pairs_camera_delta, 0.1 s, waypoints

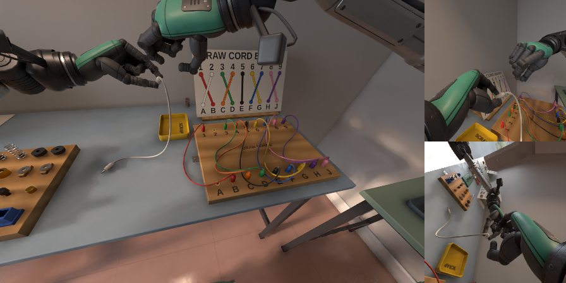R -83 -150 285, -42 23 88, -91 -14 -39, 13, tips 17 27 106, 17 68 108, 6 43 74, -10 40 66, -21 39 60. L -134 -146 330, 82 35 46, -34 93 -12, 1, tips 15 -35 125, 16 -57 126, 6 -45 63, -10 -42 56, -22 -41 51. Base. Camera 1166, 6 -73 -68

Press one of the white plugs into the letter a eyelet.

R: position x=-7 y=-1 z=+15 rotation rx=-0.1 ry=+0.1 rz=+0.0 thumb thumb_x=+0 thumb_y=+0 thumb_z=+0 index index_x=+0 index_y=+0 index_z=+0 middle middle_x=+0 middle_y=+0 middle_z=+0 ring ring_x=+0 ring_y=+1 ring_z=-1 little little_x=+0 little_y=+0 little_z=+0 | L: position x=+17 y=-4 z=-12 rotation rx=+1.8 ry=+4.7 rz=-0.4 grip=-1 thumb thumb_x=+1 thumb_y=-13 thumb_z=-4 index index_x=+2 index_y=+12 index_z=-4 middle middle_x=+0 middle_y=+0 middle_z=+0 ring ring_x=+0 ring_y=+1 ring_z=+1 little little_x=+1 little_y=+1 little_z=+1 | base forward=+0 left=+0 turn_left=+0.0
